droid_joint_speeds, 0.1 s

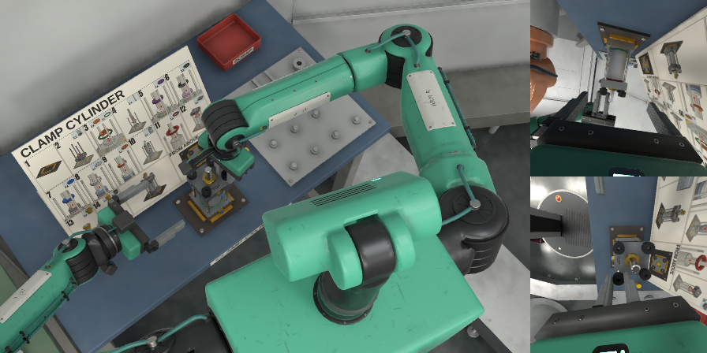R joints 76 23 -91 113 -105 89 -22, 460 -16 164, 0 1 -100, 93 38 1, 20. L joints 44 64 -84 114 -5 21 55, 463 135 138, 26 -94 -20, 96 26 0, 110. Torso joints 762. Base. Camera -90 230 1436, 36 -22 -91, -46 -89 4

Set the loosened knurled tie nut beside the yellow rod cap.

[0.04, -0.01, 0.03, 0.01, 0.05, 0.04, 0.01, 0.89, 0.00, 0.00, 0.00, 0.00, 0.00, 0.00, 0.00, 0.00, 0.000, 0.000, 0.000, 0.00]
